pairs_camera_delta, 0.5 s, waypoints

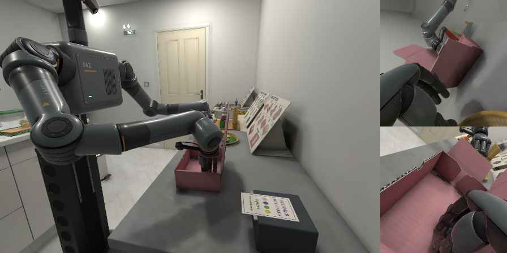R 60 183 654, 3 97 26, 19 -26 95, 10, tips 16 32 124, 25 60 125, 6 58 125, -14 58 121. L 129 69 968, 34 88 -32, 18 28 94, 36, tips 17 -21 123, 26 -74 125, 6 -73 124, -13 -40 67. Base. Camera 362, -2 -97 -25

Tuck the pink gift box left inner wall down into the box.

R: position x=-1 y=+13 z=-2 rotation rx=-0.2 ry=-0.1 rz=+0.4 grip=-10 thumb thumb_x=+2 thumb_y=+10 thumb_z=-2 index index_x=+0 index_y=-5 index_z=-2 middle middle_x=+0 middle_y=-2 middle_z=-2 ring ring_x=+0 ring_y=+1 ring_z=+0 | L: position x=-3 y=+45 z=-14 rotation rx=-5.3 ry=-0.2 rz=+1.2 grip=+4 thumb thumb_x=+1 thumb_y=+4 thumb_z=+1 index index_x=+0 index_y=+0 index_z=+0 middle middle_x=+0 middle_y=-1 middle_z=+0 ring ring_x=+0 ring_y=+0 ring_z=+0 | base forward=+0 left=+0 turn_left=+0.0
